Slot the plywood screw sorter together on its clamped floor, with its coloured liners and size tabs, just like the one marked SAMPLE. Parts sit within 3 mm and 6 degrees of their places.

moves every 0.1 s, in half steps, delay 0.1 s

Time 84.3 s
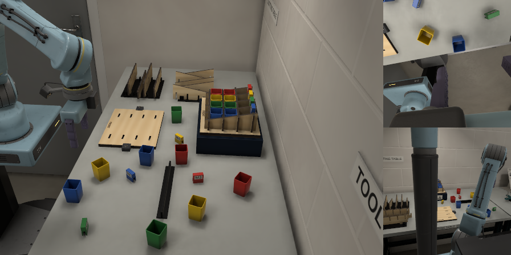C534 R428628437500600500495500400072e362560481

hold
R503502512500496500500
R506506531500490500493
R514510558500482500500
R518514584500474500494
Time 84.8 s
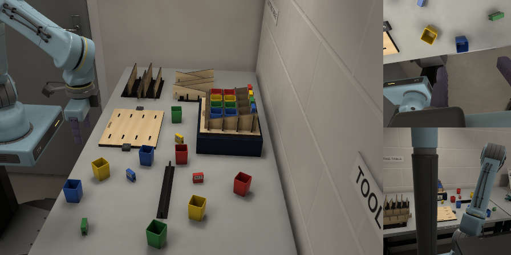C534 R430629444500600500503500400065e361559484

R523518604500466500500
R525520618500462500495
R528522621500462500500
R528522621500462500494
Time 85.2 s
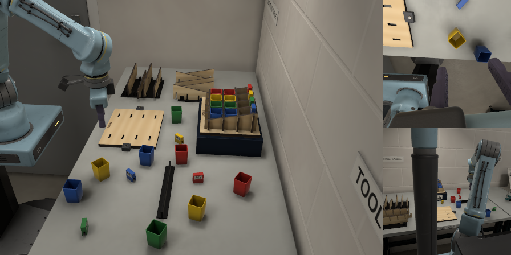C534 R435633469500600500529500404055e362556492

R527524625500460500500
R527522625500460500494
R528522623500460500500e524504519
R528522621502460501495
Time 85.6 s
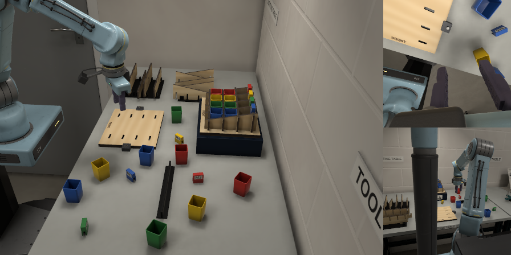C534 R441638496500600499557499418043e366556499

R528522621502462501500
R529522626501462498494
R528522623501460498500
R528524623500460500495
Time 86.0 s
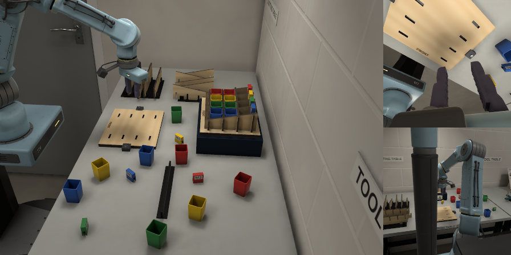C534 R447643523500600500579500438032e375559504

R527524619500462500500
R527522625500460500494
R526522620500462500500
R528522623500462500496
